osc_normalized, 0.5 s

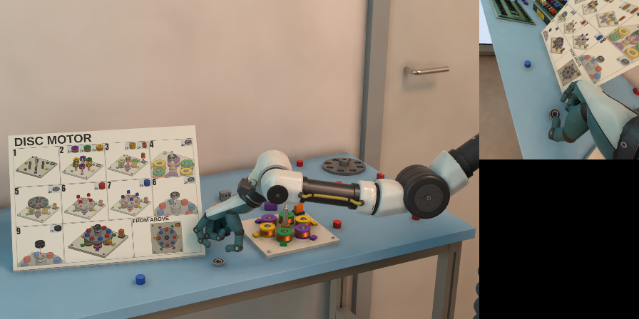R 717 -156 34, 10 22 -97, 90 -43 0, 22, tips 17 21 106, 17 73 107, 6 44 74, -10 40 66, -21 39 60. Base. Camera 632 1271 781, 2 -94 -35, -100 -2 -1

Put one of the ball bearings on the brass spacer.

[0.010, -0.005, -0.226, 0.000, 0.000, 0.000, 0.54, 0.000, 0.000, 0.000, 0.000, 0.000, 0.000, 0.000, 0.000, 0.000, 0.000, 0.000, 0.000, 0.000, 0.000, 0.000, 0.000, 0.000, 0.000]
